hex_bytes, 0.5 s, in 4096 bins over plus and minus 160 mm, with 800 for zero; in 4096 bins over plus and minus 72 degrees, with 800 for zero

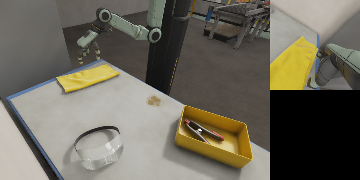R -253 443 810, 2 100 1, -85 2 -53, 59, tips 19 3 149, 19 109 150, 8 53 89, -13 49 79. Camera 525, 3 64 77, 100 -5 0

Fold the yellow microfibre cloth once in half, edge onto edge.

7FF70B83A7ED7FA7EA7CF800800800800800800800800800800800800
